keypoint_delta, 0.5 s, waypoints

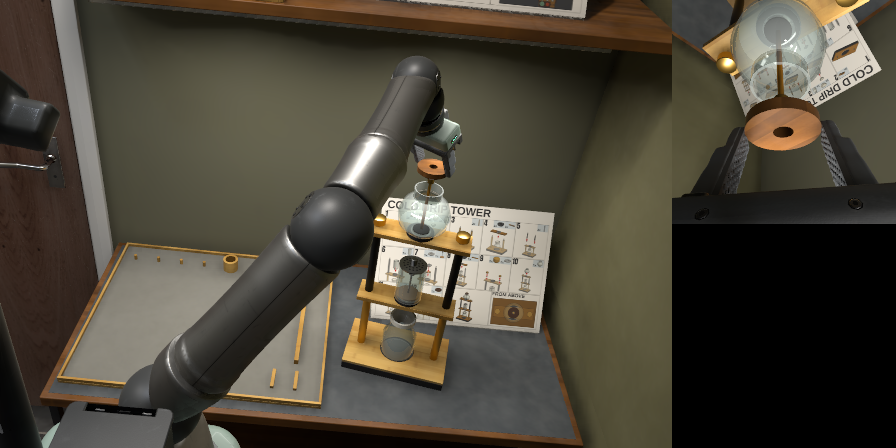R 234 603 1047, 33 87 38, -76 0 65, 57. Base. Camera 1910, 5 59 81, 100 -8 0

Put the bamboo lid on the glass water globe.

R501505500494499504504499495 B500500500
